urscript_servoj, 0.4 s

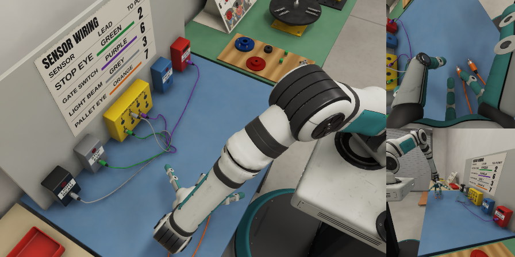R joints -56 46 100 147 -75 159, 397 261 67, 12 -74 -66, -8 66 -75, 42, tips 0 -29 146, 112 -37 129, 17 24 147, -17 23 147, -113 -37 129. Torso joints 687. Base. Camera 207 618 958, 30 -49 -82, -86 -51 -1
servoj([-0.9700, 0.8094, 1.7453, 2.5734, -1.3153, 2.7683])
rq_move(188)
set_thumb([0.000, -0.029, 0.146])
set_index([0.112, -0.037, 0.129])
set_middle([0.017, 0.024, 0.147])
set_ring([-0.017, 0.023, 0.147])
set_little([-0.113, -0.037, 0.129])
set_torso([0.687])
set_base([0.000, 0.000, 0.0000])

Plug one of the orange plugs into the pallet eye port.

servoj([-0.9630, 0.8779, 1.7041, 2.5861, -1.3162, 2.7629])
set_middle([0.017, 0.024, 0.148])
set_ring([-0.017, 0.024, 0.147])
